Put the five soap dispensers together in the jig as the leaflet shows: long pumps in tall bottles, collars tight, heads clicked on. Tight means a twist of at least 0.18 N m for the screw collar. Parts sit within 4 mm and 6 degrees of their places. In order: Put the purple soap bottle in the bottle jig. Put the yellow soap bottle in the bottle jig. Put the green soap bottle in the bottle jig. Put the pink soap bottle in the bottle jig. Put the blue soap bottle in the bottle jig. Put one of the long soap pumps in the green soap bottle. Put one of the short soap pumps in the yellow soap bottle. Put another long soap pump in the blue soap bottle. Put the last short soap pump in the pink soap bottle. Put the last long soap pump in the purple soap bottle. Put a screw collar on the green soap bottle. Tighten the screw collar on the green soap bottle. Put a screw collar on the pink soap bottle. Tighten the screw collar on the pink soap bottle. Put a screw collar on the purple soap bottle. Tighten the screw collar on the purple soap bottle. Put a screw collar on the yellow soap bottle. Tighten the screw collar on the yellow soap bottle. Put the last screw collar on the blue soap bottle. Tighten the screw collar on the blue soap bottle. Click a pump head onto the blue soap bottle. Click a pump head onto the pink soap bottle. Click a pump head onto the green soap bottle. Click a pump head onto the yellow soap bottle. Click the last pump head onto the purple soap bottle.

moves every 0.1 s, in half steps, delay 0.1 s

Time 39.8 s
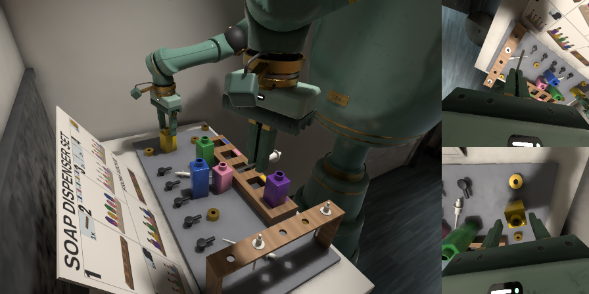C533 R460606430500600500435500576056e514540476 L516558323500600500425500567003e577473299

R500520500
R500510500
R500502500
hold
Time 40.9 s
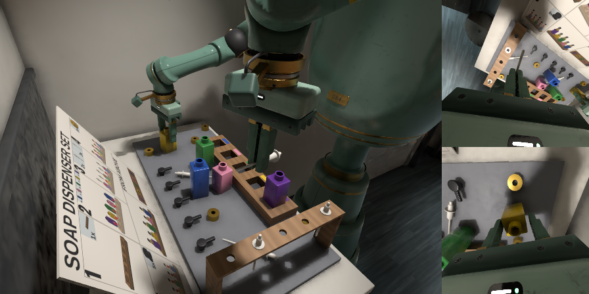C533 R460610430500600500435500576041e515541475 L516558323500600500425500567003e577473299

R502498501500500500490
R502500501500500500490
R500500500500500500490
hold
hold
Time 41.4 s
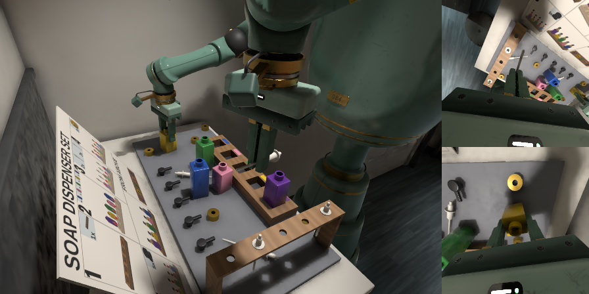C533 R460610430500600500435500576041e515541475 L516558323500600500425500567003e577473299

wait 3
R502488501
R503478500
R506466500
R512462502500502500500
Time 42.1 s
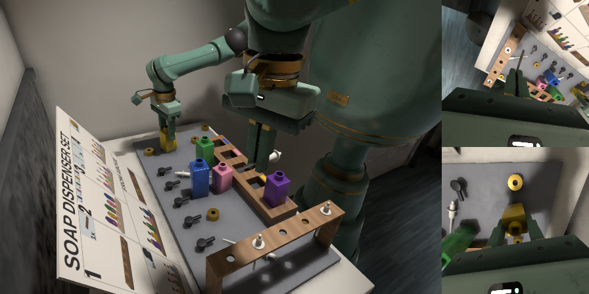C533 R460607429500600500435500576041e514540477 L516558323500600500425500567003e577473299

R533468504500504500500
R556480505500508500500
R576488506500510500500
R586490507500510497500
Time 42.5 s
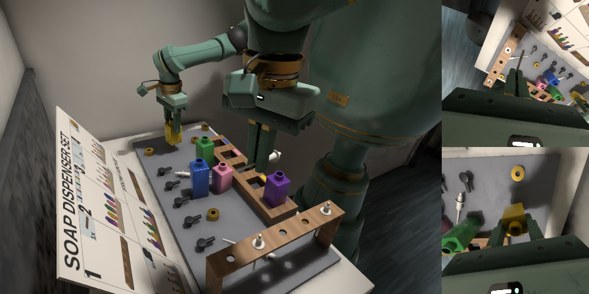C533 R468601430499600500438499578041e518541486 L516558323500600500425500567003e577473299

R591490507500510497500
R590490505501512498500
R588490498501512498500e528506532
R584492490500512497500
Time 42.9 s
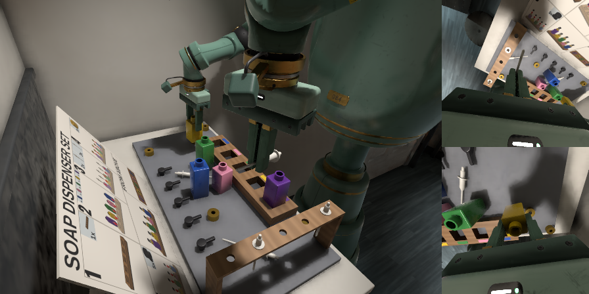C533 R484599431499600500443499582041e522541494 L516558323500600500425500567003e577473299

R579496472498512499500
R573500454500512500500
R563500438501510498500
R552500426
